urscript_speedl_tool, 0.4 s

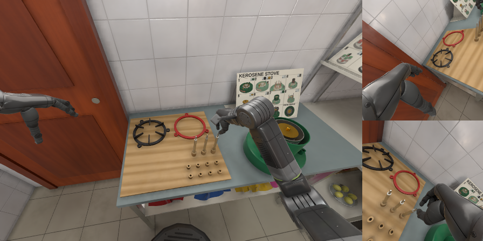R 163 447 391, -1 100 3, -21 -4 98, 2, tips 15 34 123, 16 57 124, 6 43 73, -10 40 65, -21 39 59. L -383 319 295, 0 100 0, -34 0 -94, 96, tips 15 12 123, 21 -106 124, 4 -106 125, -13 -107 122, -28 -104 102. Base. Head 5 45. Camera 632, 0 71 70, 100 0 0

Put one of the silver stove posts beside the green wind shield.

speedl(in_tool([0.000, -0.001, 0.015, 0.00, 0.00, 0.00]), a=5) # right
rq_move(229) # right
set_thumb([-0.003, -0.010, 0.003]) # right
set_index([-0.002, 0.015, 0.004]) # right
set_middle([0.000, 0.000, 0.005]) # right
set_ring([0.000, -0.001, 0.002]) # right
set_little([0.000, 0.000, 0.003]) # right
speedl(in_tool([0.002, 0.000, -0.001, 0.00, 0.00, 0.00]), a=5) # left
rq_move(0) # left
set_thumb([0.000, 0.000, 0.000]) # left
set_index([0.000, 0.000, 0.000]) # left
set_middle([0.000, 0.000, 0.000]) # left
set_ring([0.000, 0.000, 0.000]) # left
set_little([0.000, 0.000, 0.000]) # left
set_base([0.000, 0.000, 0.000])
set_head([0.00, 0.00])
